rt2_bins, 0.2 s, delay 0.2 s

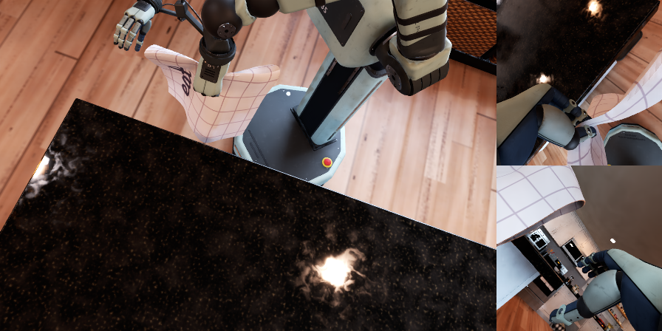R 569 -198 926, 64 52 -57, 40 41 82, 74, tips 13 -4 104, 18 83 105, 3 83 105, -10 83 102. L 467 42 1067, -32 -32 -89, -64 -62 46, 0, tips 11 -21 104, 17 -33 102, 4 -34 102, -10 -38 102. Camera 664 410 1765, -25 -22 -94, -89 44 13

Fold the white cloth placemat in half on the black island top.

0 128 128 128 128 128 128 20 128 128 128 128 128 128 128 128 128 128 128 128 144 144 116 128 129 128 255 128 128 128 128 128 128 128 128 128 128 128 128
